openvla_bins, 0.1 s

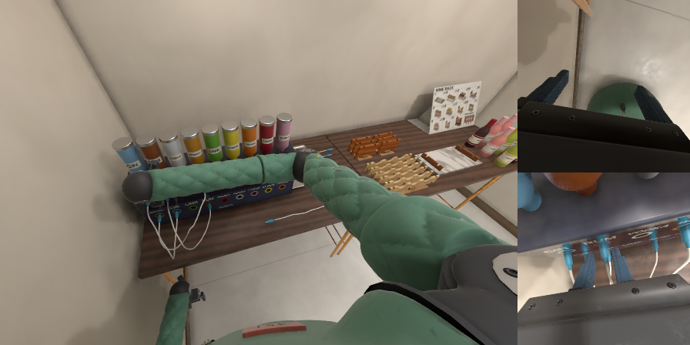R -348 87 733, -15 23 96, 96 -21 20, 28. L -340 661 1008, 0 69 72, 96 -20 19, 110. Base. Camera 1615, 0 -69 -72

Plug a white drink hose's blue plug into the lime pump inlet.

131 127 119 128 125 126 66 128 128 128 128 128 128 255 128 128 128
